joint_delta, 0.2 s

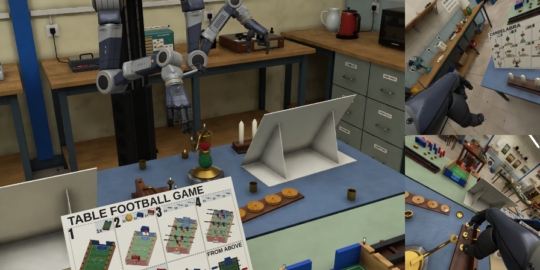R joints 35 14 -44 98 -16 -77 43, 514 -246 255, 7 -2 -100, 85 -53 7, 44, tips 15 17 125, 24 77 126, 6 76 125, -10 40 66, -22 39 59. L joints -11 12 68 134 8 -106 -27, 303 400 367, 1 0 -100, -88 -47 0, 43, tips 15 -7 124, 15 -87 126, 6 -44 74, -10 -40 66, -21 -39 60. Torso joints 835. Base. Camera 1548 -1180 811, -66 64 -39, 71 71 -3

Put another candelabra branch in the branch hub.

R546483510514569548363501t500500500i500499500m500499500r500500499l500500500 Lt500500500i500500500m500500500r500500500l500500500 B500500500
